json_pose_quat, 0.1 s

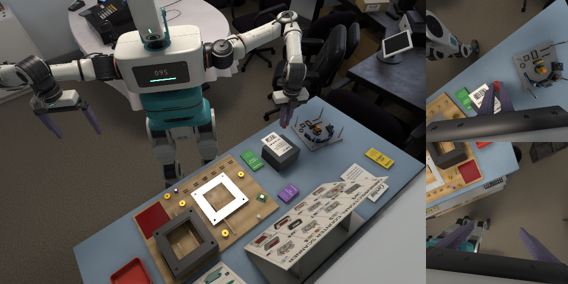R 329 -304 306, 0 0 -100, -1 -100 0, 128. L 237 481 126, 1 -1 -100, -4 100 -1, 13. Base. Camera 947 166 930, -63 0 -78, 9 99 -7
{"right": {"position": [0.329, -0.304, 0.306], "rotation": [0.002, 1.000, -0.004, 0.001], "gripper": 0.128}, "left": {"position": [0.237, 0.481, 0.126], "rotation": [0.004, -0.022, 1.000, -0.005], "gripper": 0.013}, "base": [0.000, 0.000, 0.000]}

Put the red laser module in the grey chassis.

{"right": {"position": [0.330, -0.304, 0.306]}, "left": {"position": [0.211, 0.538, 0.126], "rotation": [0.000, -0.066, 0.998, -0.001], "gripper": 0.000}}
